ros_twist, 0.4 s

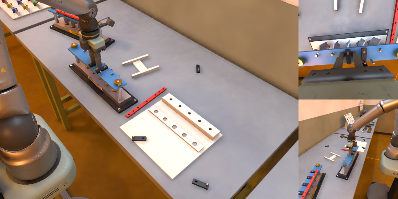R 423 213 127, 0 0 -100, -1 -100 0, 29. Camera 24 -569 782, 46 52 -72, 75 -66 -1

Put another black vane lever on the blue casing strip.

twist: {linear: {x: 0.000, y: 0.000, z: 0.011}, angular: {x: 0.00, y: 0.00, z: 0.00}}
gripper: {position: 0.030}
